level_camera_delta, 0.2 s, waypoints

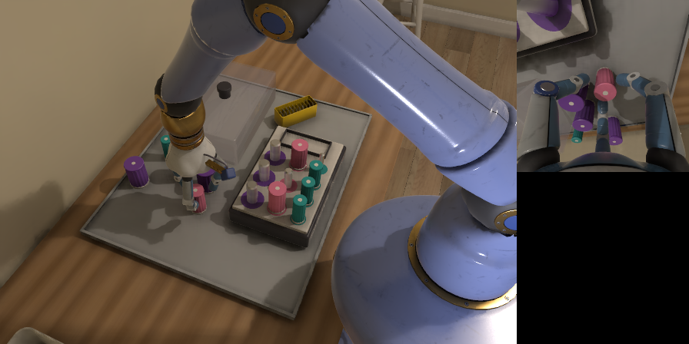R -128 710 539, 0 100 0, -92 0 -39, 46, tips 0 -31 146, 27 16 146, -27 16 146. Base. Camera 780, -1 77 64, 100 1 0

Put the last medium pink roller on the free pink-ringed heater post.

R498501499500500500492t500504500i496498500m503498500 B500500500
